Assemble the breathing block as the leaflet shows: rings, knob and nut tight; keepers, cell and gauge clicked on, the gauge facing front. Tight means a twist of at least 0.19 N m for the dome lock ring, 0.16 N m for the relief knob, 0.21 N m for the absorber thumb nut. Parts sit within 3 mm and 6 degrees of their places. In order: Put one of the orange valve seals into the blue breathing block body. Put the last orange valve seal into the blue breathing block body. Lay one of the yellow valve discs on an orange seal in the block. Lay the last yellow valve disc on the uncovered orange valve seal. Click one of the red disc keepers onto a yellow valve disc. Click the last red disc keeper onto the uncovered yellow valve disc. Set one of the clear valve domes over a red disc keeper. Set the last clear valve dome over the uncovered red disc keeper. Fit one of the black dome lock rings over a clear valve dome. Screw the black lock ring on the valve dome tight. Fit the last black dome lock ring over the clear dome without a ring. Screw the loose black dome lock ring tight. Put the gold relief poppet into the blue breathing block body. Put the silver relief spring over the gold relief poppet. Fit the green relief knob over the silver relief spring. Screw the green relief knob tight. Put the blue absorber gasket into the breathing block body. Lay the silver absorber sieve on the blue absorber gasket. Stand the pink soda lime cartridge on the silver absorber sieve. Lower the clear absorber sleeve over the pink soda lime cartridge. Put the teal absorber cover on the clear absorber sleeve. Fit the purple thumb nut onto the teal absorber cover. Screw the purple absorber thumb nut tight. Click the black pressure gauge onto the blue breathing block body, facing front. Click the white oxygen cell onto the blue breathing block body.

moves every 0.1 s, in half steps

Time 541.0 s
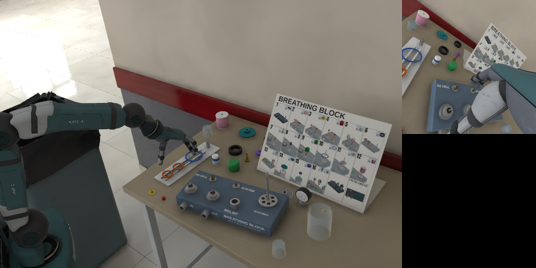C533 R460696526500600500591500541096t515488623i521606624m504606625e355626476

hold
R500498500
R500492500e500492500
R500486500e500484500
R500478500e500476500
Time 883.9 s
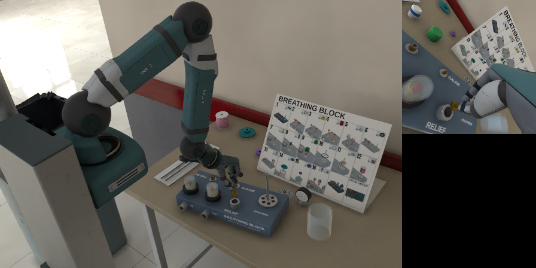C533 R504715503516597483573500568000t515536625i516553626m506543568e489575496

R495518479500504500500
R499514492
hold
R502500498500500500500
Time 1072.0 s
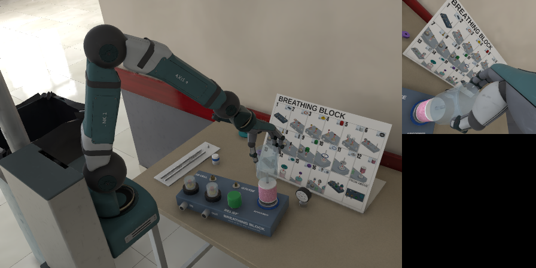C533 R531685502509599485585501553064t515508624i521588626m504587625e440575470

R495542503
R500528502
R500514502500500500500
hold
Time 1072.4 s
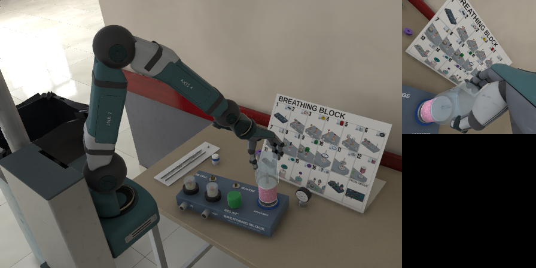C533 R531691502508599485585501553064t515508624i521588626m504587625e445576471

hold
hold
R500502500
R502506500
R502508498
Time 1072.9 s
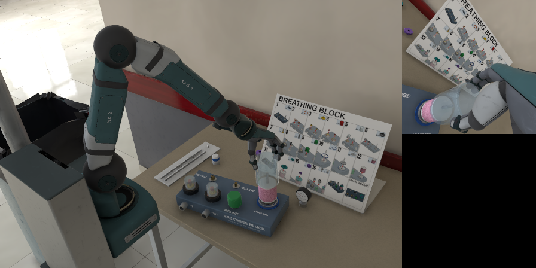C533 R531692502508599485585501553064t515508624i521588626m504587625e445576471

R500510498
R500510500
R500510500
R500510500
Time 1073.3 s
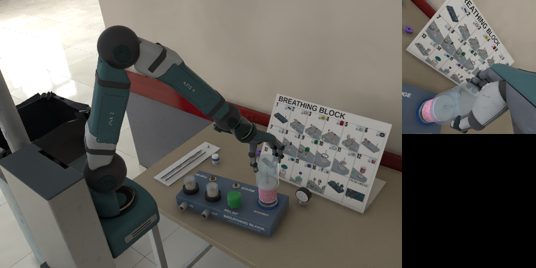C533 R531694502508599485585501553064t515508624i521588626m504587625e447577472

R498512500
R498512500
R500510500
R500510500
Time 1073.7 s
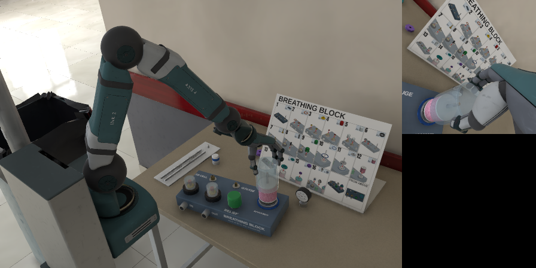C533 R531696502508599485585501553064t515508624i521588626m504587625e449578472

R500510500t499512499i500492500
R500512500
R500512500
R500512500
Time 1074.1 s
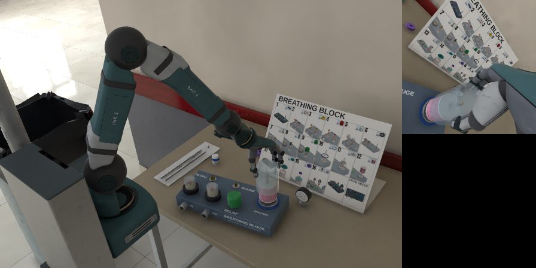C533 R531699502508599485585501553064t515508624i521587626m504587625e451578473

R500510500
R500510500
R500510500
R500512500
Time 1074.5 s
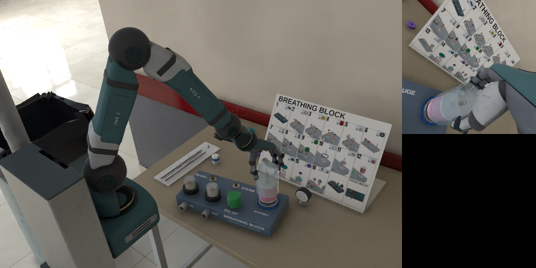C533 R531701502508599485585501553064t514508624i521587626m504587625e453579474

R500512500
R500510500
R500510500
R500510500
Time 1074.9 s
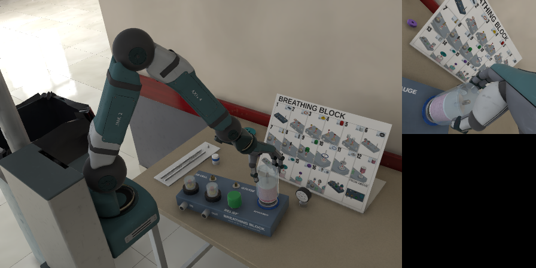C533 R531704502508599485585501553064t514508624i521587626m504587625e455580474

R500512500t501513500
R500512500
R500510500
R500510500
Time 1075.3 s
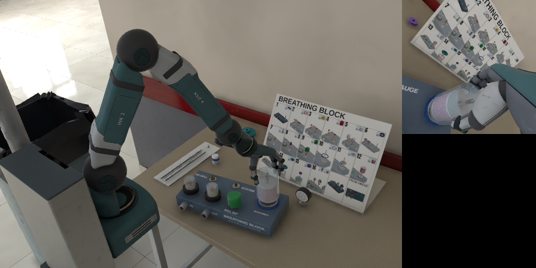C533 R531706502508599485585501553064t515508625i521587626m504587625e457581475

R500510500
R500510500
R500510500
R500510500
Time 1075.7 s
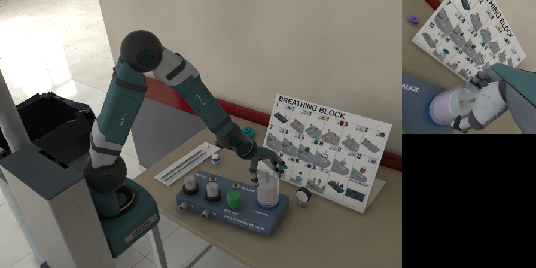C533 R531709502508599485585501553064t515508625i521587626m504587625e458582476

R500512500
R500512500
R500512500
R500508500
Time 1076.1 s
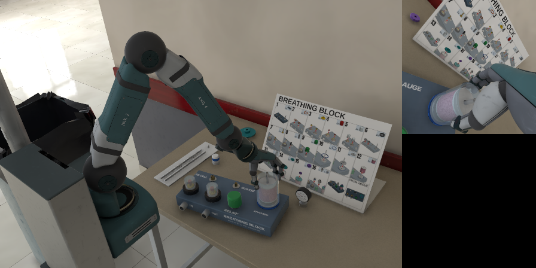C533 R531711502508599485585501553064t515508625i521587626m504587625e461584477

R500508500
R500508500
R500508498
R500506498
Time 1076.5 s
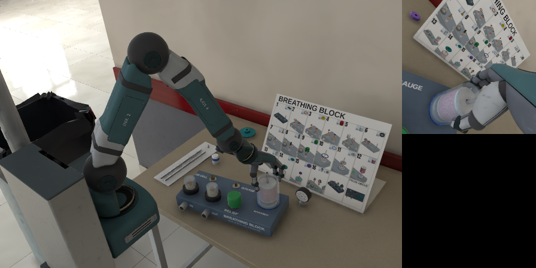C533 R531713502508599485585501553064t515508625i521587626m504587625e462584477

R498504500
R500500500
hold
R500500500
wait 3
R498500500500500498500t501507500i499496500m500497500
Rt500501500i500499500m500499500
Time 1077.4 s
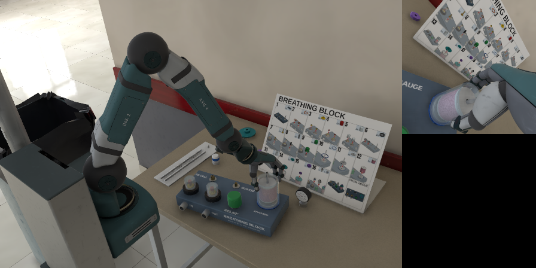C533 R531713502509599485585500553065t515508625i521588625m504587625e462584477

R500498500t500498500i500502500m500502500
R500494500t500496500i500504500m500504500
R500478500t500490500i500509500m500509500
R500460502t500487500i500510500m500512500
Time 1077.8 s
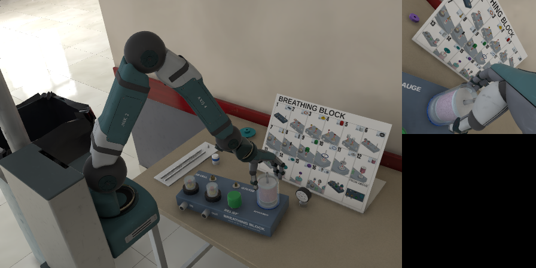C533 R531710502509599485585500553079t515500625i521594626m504594625e460583476

R499440518500496500500i500508500
R498430536500492500500t500497500i500502500m500503500
R495442560500486500500
R490464577500484502500t500504500i500496500m500495500
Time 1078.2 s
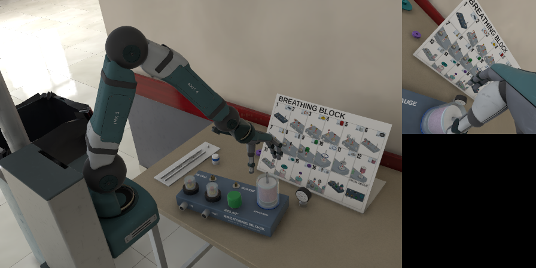C533 R530697511510598486581500559089t515494625i521599626m504599625e451579475

R487486587502484502500i500496500
R484502591504484503500t500503500i500496500m500495500
R484512593504484503500t500503500i500496500m500495500
R482516592504484503500t500504500i500496500m500495500
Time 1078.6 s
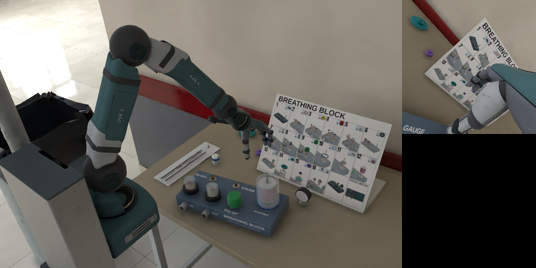C533 R527698530510599489573501568079t515499625i521593626m504593625e452580481

R482518592504486503500i500496500m500495500
R482518592504486501500t500508500i500496500m500495500
R484520593504486501500t500504500i500496500m500495500
R485520595504486503500t500508500i500496500m500495500
